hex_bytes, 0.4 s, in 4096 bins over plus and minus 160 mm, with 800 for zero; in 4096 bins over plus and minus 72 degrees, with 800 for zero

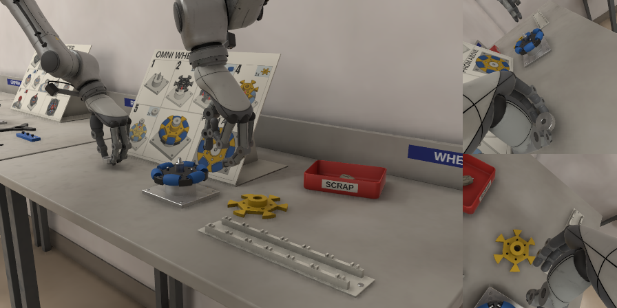R -20 204 767, -26 94 23, 69 35 -63, 37, tips 14 24 134, 25 77 136, 7 78 135, -11 43 71. L -288 289 1034, 0 100 0, -83 0 55, 21, tips 15 -31 134, 27 -70 135, 7 -66 134, -11 -46 60. Camera 1114, 0 26 96, 100 0 0

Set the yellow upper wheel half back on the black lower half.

8C69D67B5650781557A588008008008008008008008008008008008008007FF800800800800F068008008007FE80080D8017F1808800800800
